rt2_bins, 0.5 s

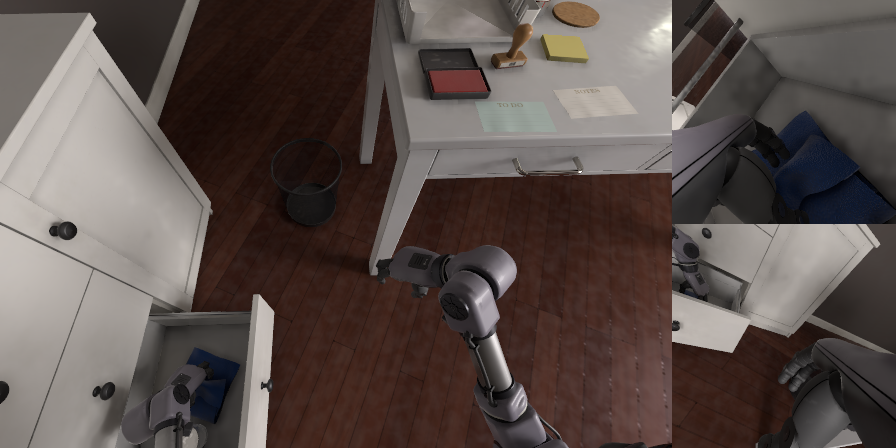R 355 -222 486, 0 0 -100, 76 64 0, 60, tips 15 9 125, 24 84 125, 5 84 125, -11 40 66, -27 37 60. L 344 353 155, -13 20 -97, -76 60 22, 60, tips 15 -9 124, 24 -84 125, 5 -84 125, -11 -40 66, -27 -38 59. Base. Head -20 62. Camera 220 -22 1144, 44 -16 -88, -34 -94 0

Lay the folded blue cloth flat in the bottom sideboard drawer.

0 128 128 128 128 128 128 95 128 128 128 128 128 128 128 128 128 128 128 128 128 128 128 127 129 129 119 119 126 96 128 128 128 128 128 128 128 128 128 128 128 128 128 128 128 128 128 128 128 128
